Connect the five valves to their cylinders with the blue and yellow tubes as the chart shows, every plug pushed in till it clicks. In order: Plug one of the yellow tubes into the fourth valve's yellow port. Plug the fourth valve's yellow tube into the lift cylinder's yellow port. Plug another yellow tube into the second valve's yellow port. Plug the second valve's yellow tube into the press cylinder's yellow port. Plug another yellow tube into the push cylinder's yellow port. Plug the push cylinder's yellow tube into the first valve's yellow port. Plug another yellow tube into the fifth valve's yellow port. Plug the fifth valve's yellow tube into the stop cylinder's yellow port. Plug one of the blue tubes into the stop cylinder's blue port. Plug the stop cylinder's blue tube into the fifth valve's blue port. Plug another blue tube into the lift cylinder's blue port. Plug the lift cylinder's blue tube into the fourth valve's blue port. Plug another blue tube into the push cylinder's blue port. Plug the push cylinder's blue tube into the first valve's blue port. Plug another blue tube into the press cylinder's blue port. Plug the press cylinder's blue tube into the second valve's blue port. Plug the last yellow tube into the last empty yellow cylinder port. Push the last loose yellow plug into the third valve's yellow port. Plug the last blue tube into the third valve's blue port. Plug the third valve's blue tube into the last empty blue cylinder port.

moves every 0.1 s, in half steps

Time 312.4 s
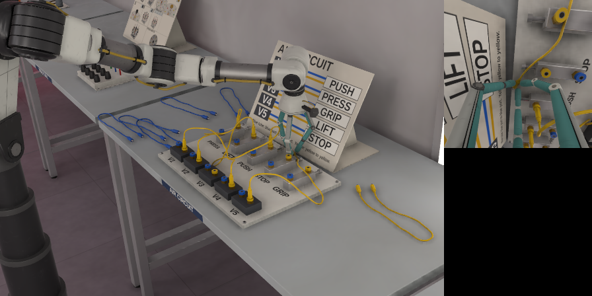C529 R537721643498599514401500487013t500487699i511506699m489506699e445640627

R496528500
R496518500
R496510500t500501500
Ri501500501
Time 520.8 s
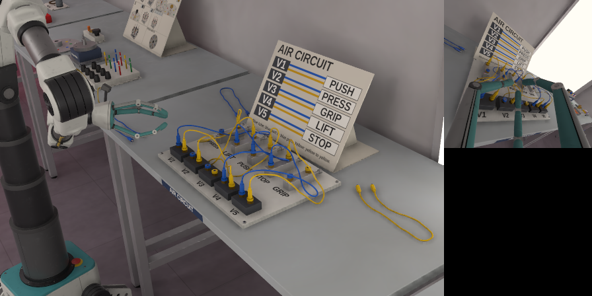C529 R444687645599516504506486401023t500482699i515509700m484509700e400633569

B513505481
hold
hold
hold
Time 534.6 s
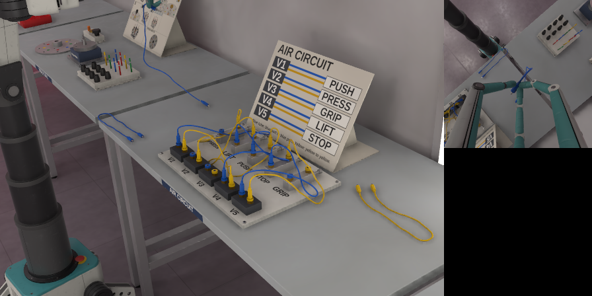C529 R431635764471596503563516576005t500489698i506506697m497507697e447590676

R502484430522540523500t500526489i473482485m525480485
R519498418522542521500t500527488i471481483m526480484
R530510411522542517500
R537518405523544515500
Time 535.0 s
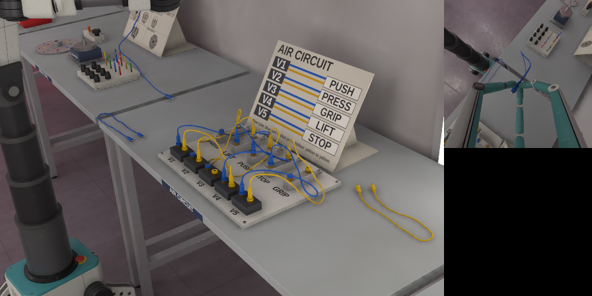C529 R433633753464590523577515562005t500490698i505506697m497507697e452598653

R541524404523544513500
R543526402521544510500t500524490i475483486m523481486
R545530404521544508500t500519493i481487491m516485491
R545532404521544506500
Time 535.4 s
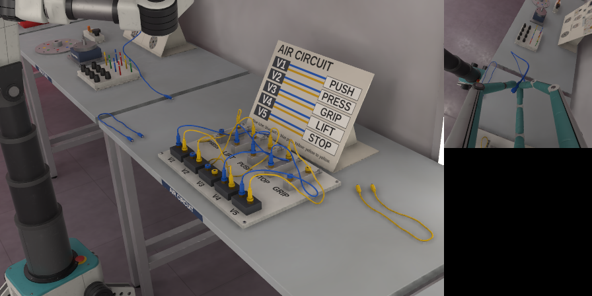C529 R440637739467584543590514542005t500490698i506506697m497507697e449604625

R545536406522544504500t500519493
R544536408522544502500
R544538410522544500500
R544540412520546500500
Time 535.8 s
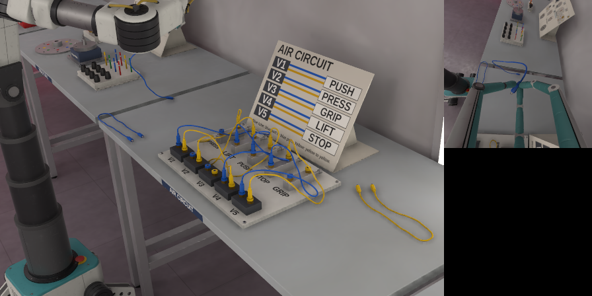C529 R449643725479577560597512520005t500489698i506506697m497507697e438604598

R541540416520546498500
R539542420521546496500
R539542424521546494500
R536542428521546494500
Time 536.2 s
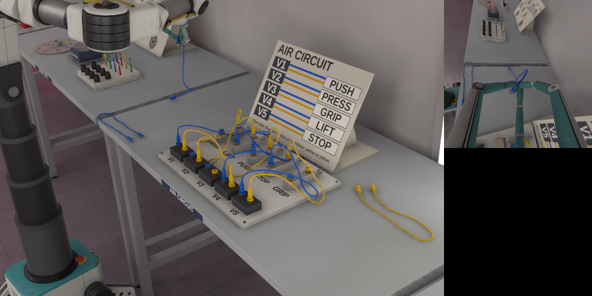C529 R457650712497569572599509495005t500489698i506506697m497507697e424595578

R536542430519546492500
R536542434519546492500
R533542437517548490500e446458462
R531542441517548488500
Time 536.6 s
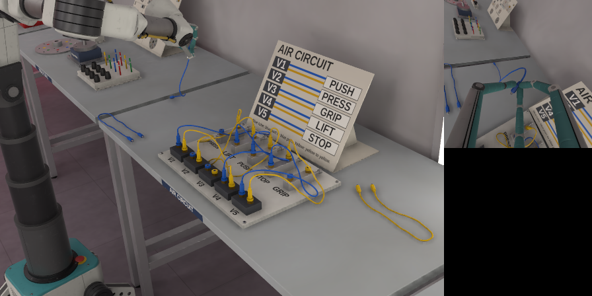C529 R465657701519561577595507471005t500489698i506506697m497507697e414584569

R528542445516548486500
R526542451516548486500
R523542456514548485500
R520538462514548485500
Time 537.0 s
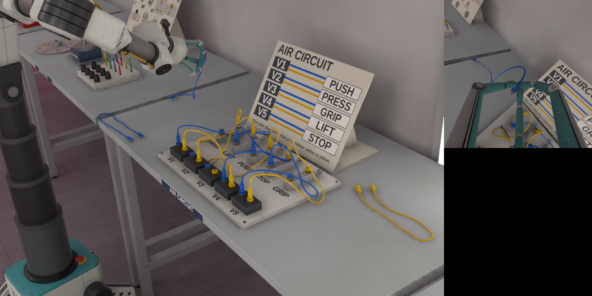C529 R472664691543552574585504447005t500489698i506506697m497507697e409583566

R518538466512548483500
R518536468510548483500
R516540468508548481500
R515540472508548481500t500522492i478484488m520483489
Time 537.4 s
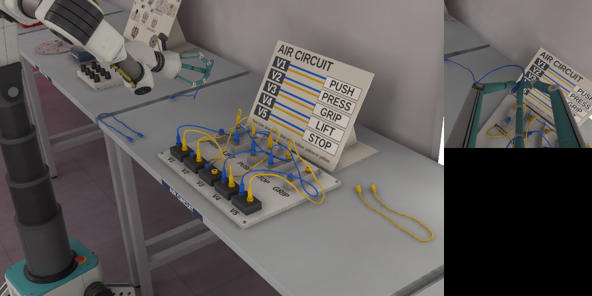C529 R477670685565543562569501427005t500489698i506506697m497507697e413587569

R513540473506548481500t500525490i474483486m523481486
R511538477506550481500t500527488i471481483m526479484
R508540481504550480500
R508540485502550480500
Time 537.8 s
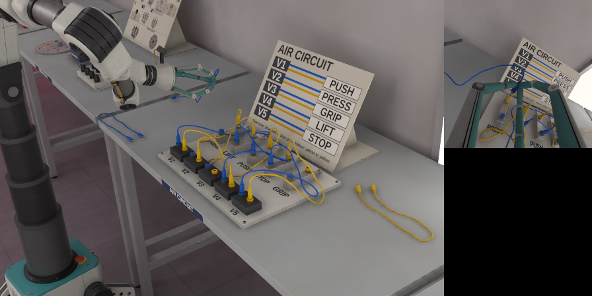C529 R480676679584533544547498412004t500490698i505506697m498507697e421601575

R505540489500548480500
R503538492500548480500
R500538496498548480500
R500536498496550479500
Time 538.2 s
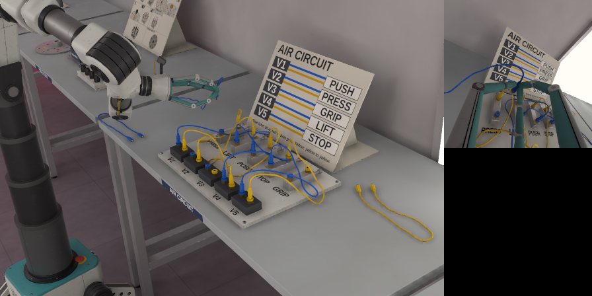C529 R482683676595523520522495403004t500490698i505506697m498507697e427619587

R498538502496546481500
R496542504496542483500
R496556504497530490500t500524491i475483487m522481487
R496570502t500519493i481487490m516485491
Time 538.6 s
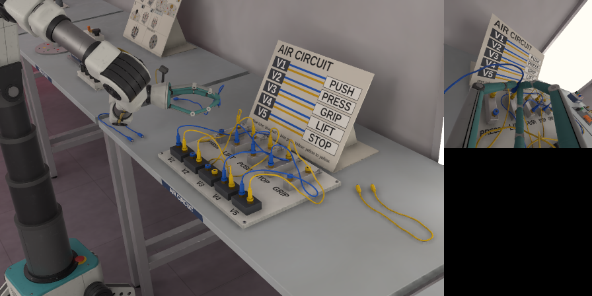C529 R483689675599514497498492400005t500490698i505506697m497507697e428636601

R496574500
R496566500
R496550502
R498536502
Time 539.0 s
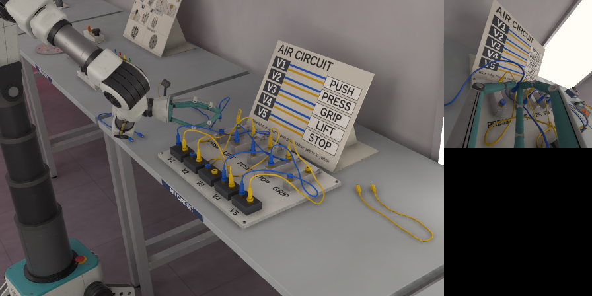C529 R483701675599513494495491400005t500489698i506506697m497507697e426643605

R498520502
R498508500
hold
hold
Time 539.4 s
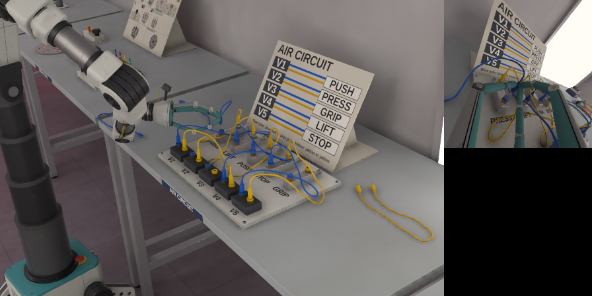C529 R483704675599513494495492400004t500490698i505505697m497507697e426645606

hold
R496500502
R494504501502500498500
R492508503504500498500
R490510503504500498500
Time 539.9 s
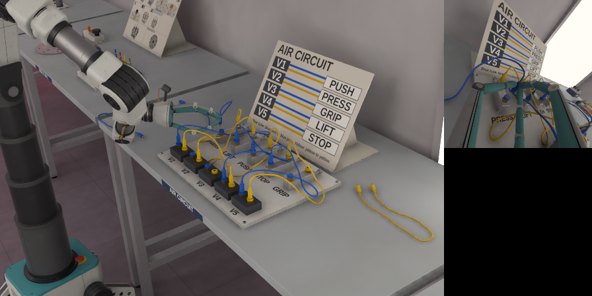C529 R483705675599513494495492400004t500490698i505505697m497507697e426645607

R490510503504500498500
R492510501504500498500
R498508500
R502508498
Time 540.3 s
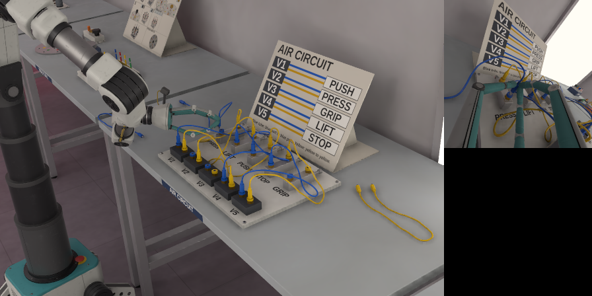C529 R482707675599513494495495400004t500490698i505505697m497507697e425647607

R506506499
R506506499
R502504498
R500504500
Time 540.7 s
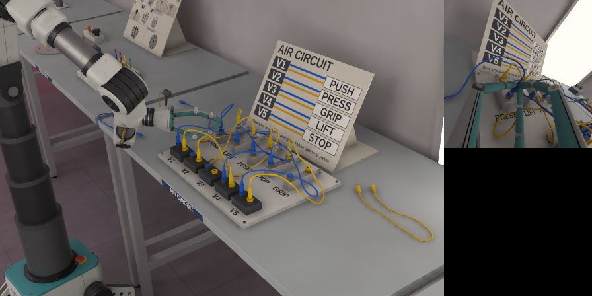C529 R483708675599512494495495400004t500490698i505505697m497507697e425647608

R496506500
R494510501t500513496i488491495m510488495
R494512501t500508498i495495498m503492498
R496514502t500505499i497496499m500494499
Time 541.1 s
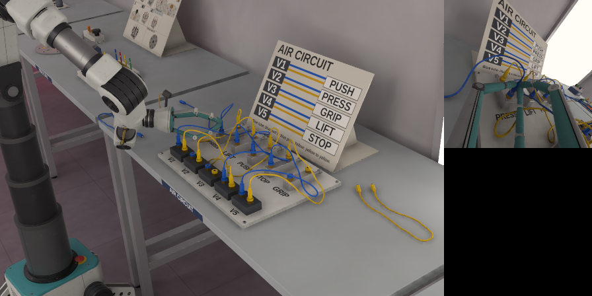C529 R483709675599512494495495400005t500489698i507505698m498507697e425648608

R496514502t500507498i495496498m501494499
R496514500t500508497i492495496m502493498
R494512499t500509497i488494495m503493498
R494508499t500505499i492496497m501495499
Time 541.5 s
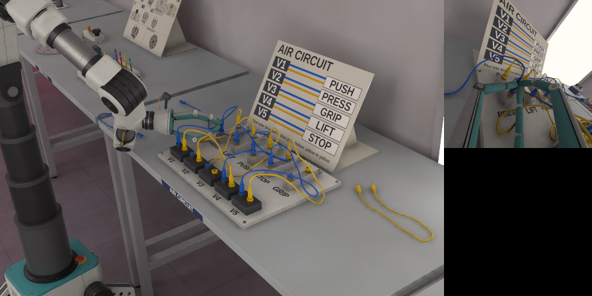C529 R482711675599512494495495400004t500492697i510505699m499505696e424649609

R496508498t500505499i490495497m501495499
R500508498
R502508498t500503500i490496497m499497500
R504508498
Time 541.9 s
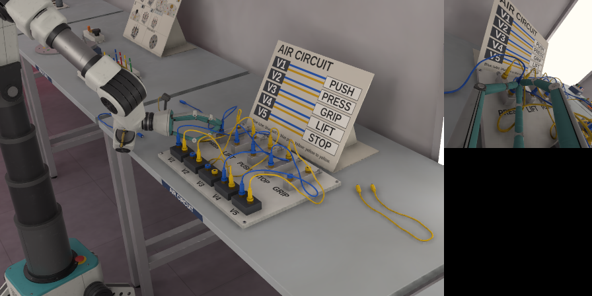C529 R482711675599512495495495400003t500493698i512505700m500503696e424649609

R504508500
R502508500
R502504500t500505499m500497500
hold
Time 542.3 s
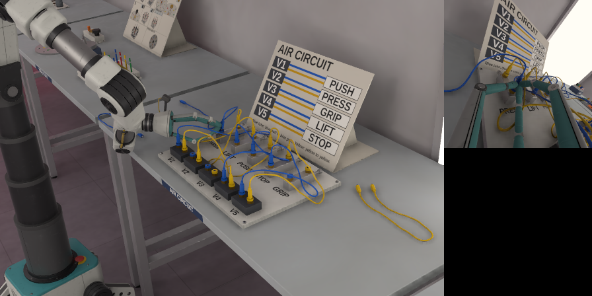C529 R482712675599512495495495400001t500493698i508505699m499503696e424649609

R502502498
R502500498i492495497m501497500
R504492498
R504484498
R504478500
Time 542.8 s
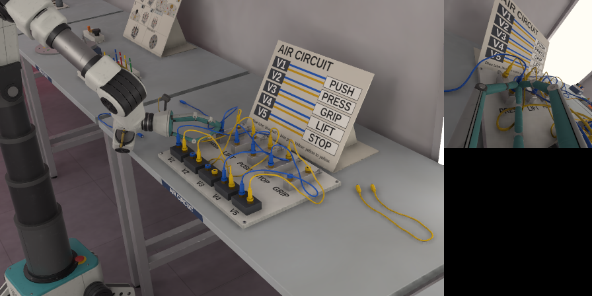C529 R482712675599513495495495400000t500493699i507504698m498503697e424649609

R504476500
Rt500505498m503497499
hold
Rt500498501i498499501m499499502
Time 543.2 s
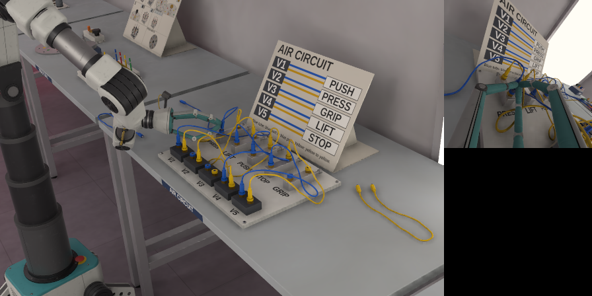C529 R482710675599513495495495400000t500494698i506504698m497503697e424648608

Rt500497501
Ri497498501m500499502
Rt500502499i496498498m499499500
Rt500514495i483491492m513492494
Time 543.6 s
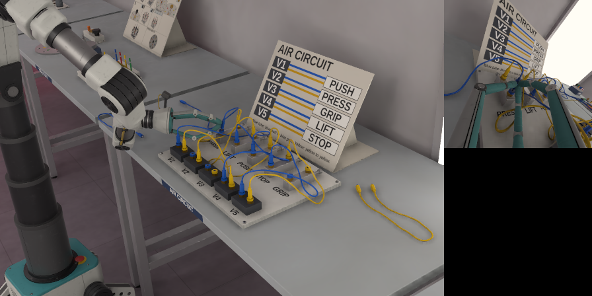C529 R482710675599513494495495400000t500492699i506503700m497502698e424648608

Rt500524490i471484484m525485486
Rt500527488i466481480m531481482
Rt500520491i472485484m525485486
R498496500t500504497i490495494m508495495
R496494502t500490501i507505500m490504501
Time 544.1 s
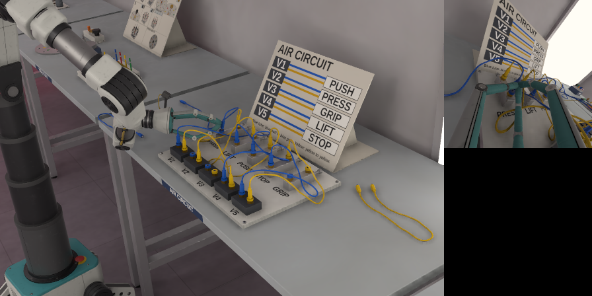C529 R482710675599513495495495400000t500495697i505502699m497503698e424648608

R494492501t500486502i512507501m486507502
hold
Rt500495501i506504501
R496494500i501501500
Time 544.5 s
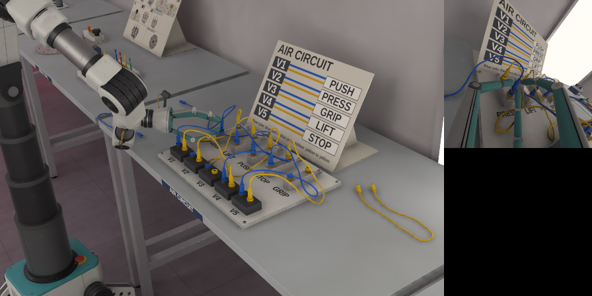C529 R482709675599513494495495400024t500482699i516509699m484509699e424648608

Rm501500500
Rm501500500
hold
hold
R502494502497500508500
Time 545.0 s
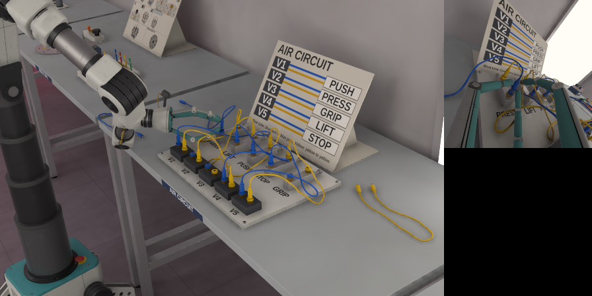C529 R482709675599513494495495400024t500482699i516509699m485509699e424648608

R508492503494500515500
R510490501494500519500
R510490501494498519500
R506492501496498516500
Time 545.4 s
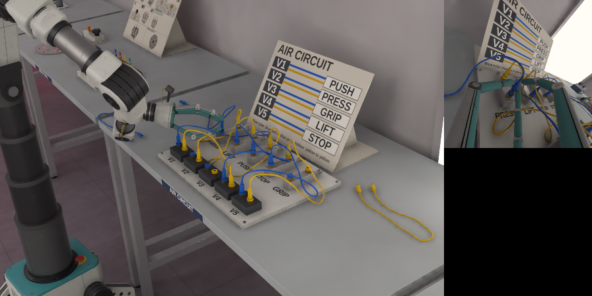C529 R484708675597523494496491400024t500482699i516509699m485509699e426644606

R504494500497500510500
hold
R500496502498500502500
R498496502
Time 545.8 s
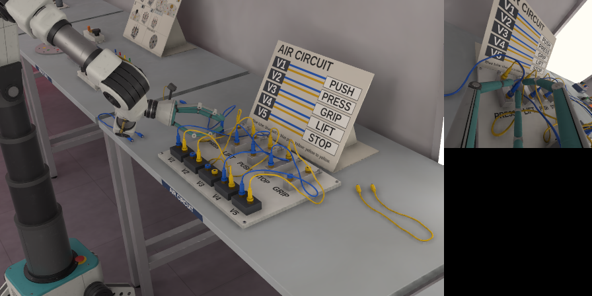C529 R484708675596526494496490401024t500482699i516509699m485509699e426643605

Rt500502500i498499500m502498500
Rt500503499i496498499m504497499
Rt500512496i485492494m515491494
Rt500500501i499500500m501500500
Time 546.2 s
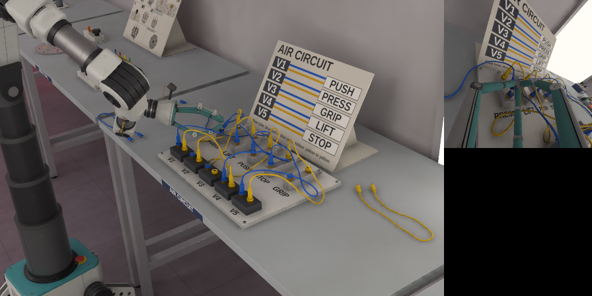C529 R484708675596526494497490401004t500490697i507504696m494503696e426642605

Rt500508498i490494497m510494497
Rt500496502i506503503m493504503
Rt500500501i502501502m497501502
Rt500500502i501501503m499501503
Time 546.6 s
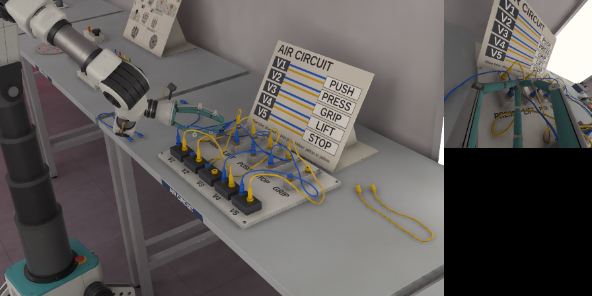C529 R484708675596526494497490401011t500487699i510506699m490505699e426642605

Rm502499501
Rt500504500i496498500m504498500
Rt500505500i495497500m505497500
Ri495497500
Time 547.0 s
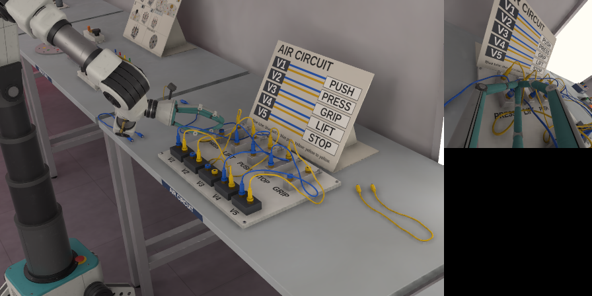C529 R484708675596526494497490401000t500493700i506503700m494503700e426642605

Rt500505500m504498500
Rt500504499i495497498m505497498
Rt500506498i492496497m508496497
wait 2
Rt500504498i494496497m506496497
Rt500497499i501500498m499500498
Rt500490500i508505499m492505499
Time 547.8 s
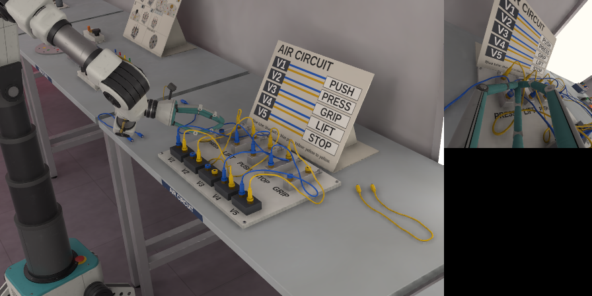C529 R484708675596526494497490401000t500493699i505503700m495503700e426642605

Rt500488500i511506500m490506500
hold
Rt500497500i504502500
hold
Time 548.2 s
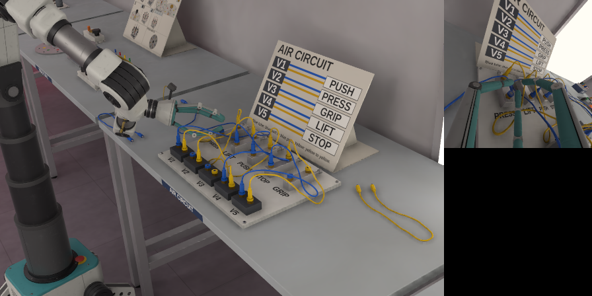C529 R484708675596526494497490401023t500482699i516509699m485509700e426642605

hold
R490496501
R476492501
R458478501
R445454504
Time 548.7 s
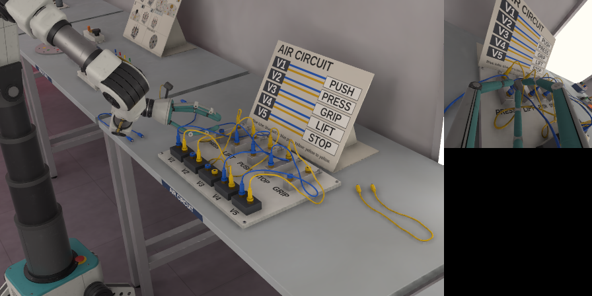C529 R480707675596526494497490401023t500482699i516509699m485509700e426643604

R443422502
R451392503
R461384508504502504500
R470396521507502513500e517462488
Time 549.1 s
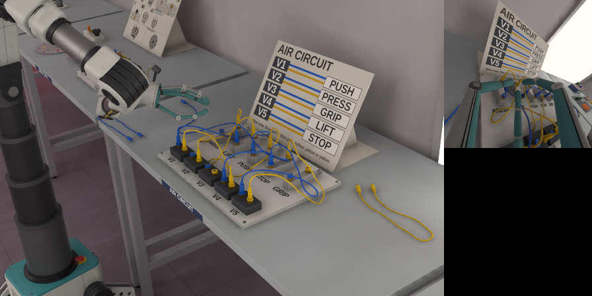C529 R473691676596528494497491400023t500482699i516509699m485509700e427639601

R474426537511504523500
R478454554514504534500
R481474566518504540500
R482482572519504544500
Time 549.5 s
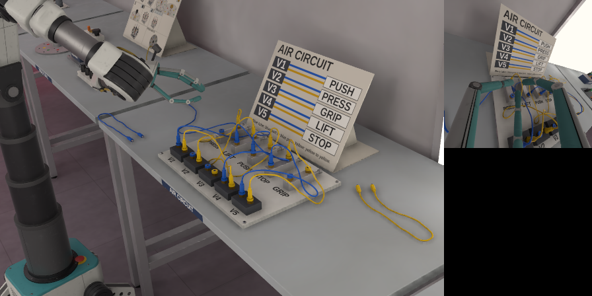C529 R469685685589546495496498400023t500482699i516509699m485509700e430637603

R481486578521506547500
R479486584521506547500
R478488590521506547500
R478488594519508546500
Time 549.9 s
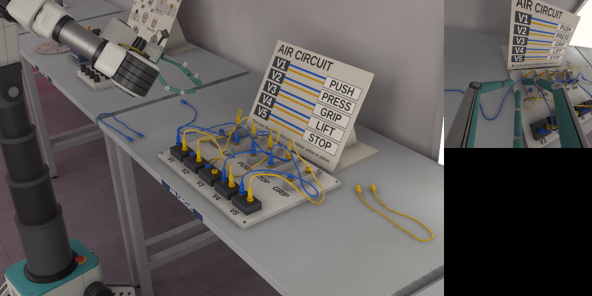C529 R466685699574567499491508401023t500482699i516509699m485509700e433638611

R477490598519510546500e527498567
R477490602519512546500e534482572
R474494606519512546500e542462575
R474494608517514546500e544452577
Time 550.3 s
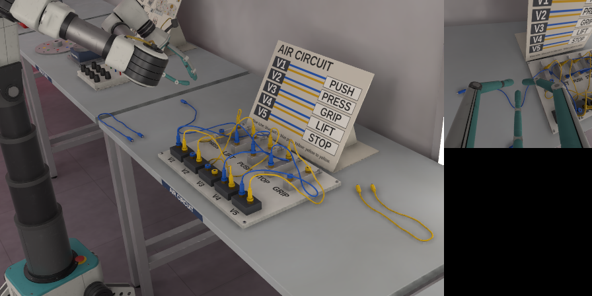C529 R461685716554584502481515403023t500482699i516509699m485509700e438637624

R474498606517518546500e534462578
R474500606517522544500
R474506606515526542500
R475510602514528540500
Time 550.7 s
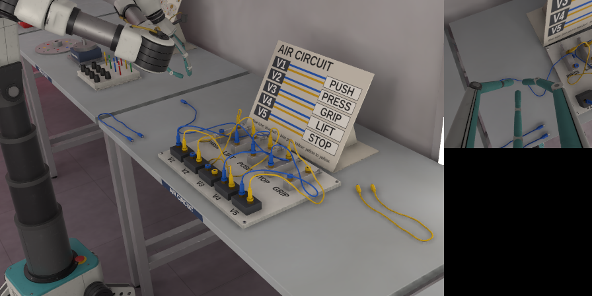C529 R456687733533594505465517408023t500482699i516509699m485509700e443633639

R477516598514532538500
R480520590514534536500
R481524580512538534500
R482528570511538531500
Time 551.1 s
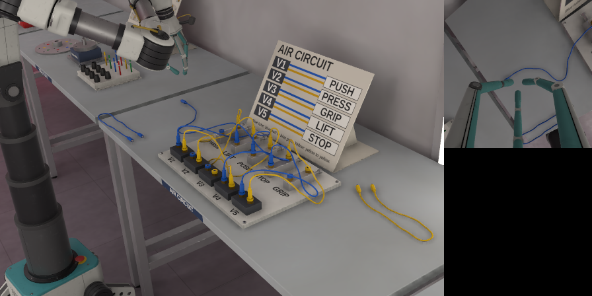C529 R452691748514599507444514418023t500482699i516509699m485509700e441636652

R485532563509540529500
R488534553507540527500
R489534541506538523500
R493532531506534521500
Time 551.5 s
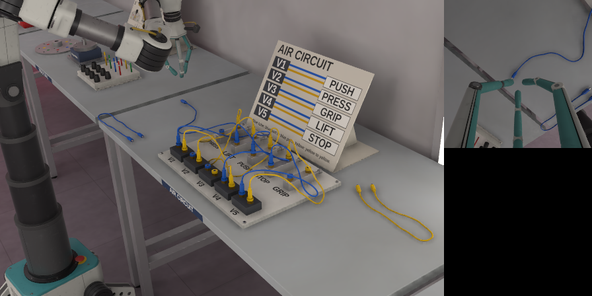C529 R450697757500600509426506433023t500482699i516509699m485509700e438640660

R494530521504530517500
R494524515502526514500
R497518512503520510500
R497514508501516506500
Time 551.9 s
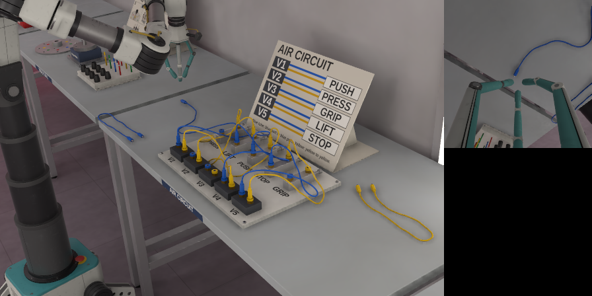C529 R449701759494599511417501444023t500482699i516509699m485509700e436642662

R498510504502510504500
R496504502
hold
hold
hold
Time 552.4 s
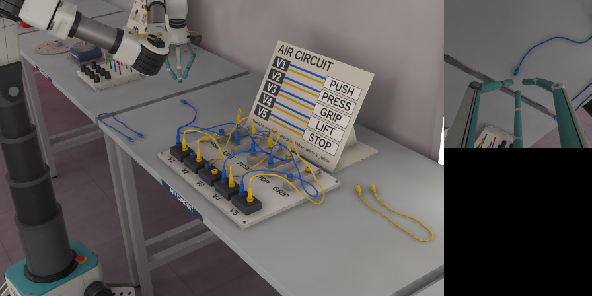C529 R449702760493599512415500447023t500482699i516509699m485509700e436643662

R498510502t500501500i499500500m502499500
R500526502500496500500t500508498i490495497m510494497
R500546504500492500500t500502500i498499500m502499500
R502560504500488500500t500506498i492495497m508495497
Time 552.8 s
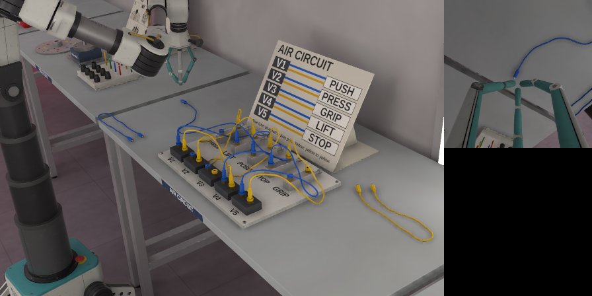C529 R449707760492599512417500445012t500486699i510506698m490506699e435644662

R501570506500486498500t500498501i503501501m496502501
R502574504500488498500i502501501m497502501
R500568504500490498500
R500560504
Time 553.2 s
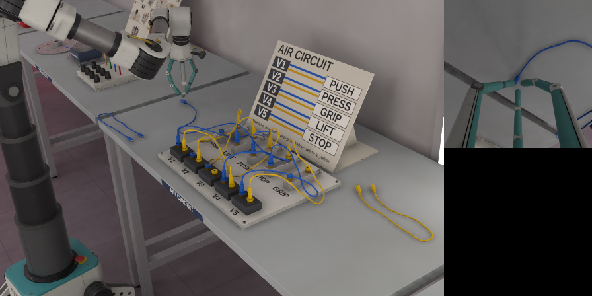C529 R450719761492599511421500439016t500485699i512507699m488507699e433647664

R498550504
R498540504
R496530502
R496520500
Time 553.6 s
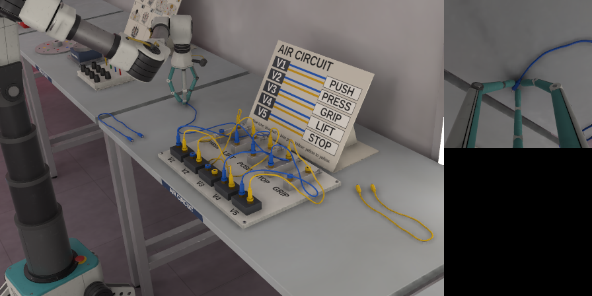C529 R450726761492599511421500439016t500485699i512507699m488507699e431649665

R498512498
Ri501501501
hold
Ri501500501m502498500
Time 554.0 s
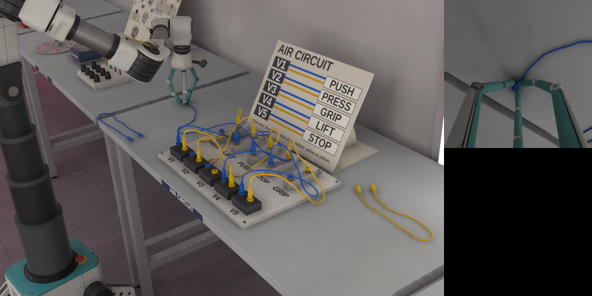C529 R450726761492599511421500439015t500485699i511507698m488508699e431649665

Ri499498501m504497500
hold
Ri499498501m499500500
Rt500505498i497497499m506496497
